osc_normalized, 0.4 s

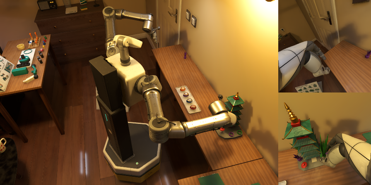R 340 -627 948, 28 47 -84, 56 -79 -25, 6, tips 16 36 133, 18 66 135, 7 49 67, -11 46 60. L 565 319 1002, 20 -16 -97, -62 -78 0, 18, tips 15 -27 134, 17 -75 135, 7 -47 80, -11 -43 71. Base. Camera -511 -1066 1995, 38 63 -68, 81 -58 -8

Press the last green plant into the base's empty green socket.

[0.227, -0.390, -0.355, -0.223, -0.125, -0.131, 1.00, 0.006, 0.000, 0.000, 0.000, 0.000, 0.000, 0.000, 0.000, 0.000, 0.000, 0.000, 0.000, 0.000, 0.002, -0.001, 0.000, 0.000, 0.000, 0.65, 0.000, 0.000, 0.000, 0.000, 0.000, 0.000, 0.000, 0.000, 0.000, 0.000, 0.000, 0.000, 0.000, 0.000, 0.000]
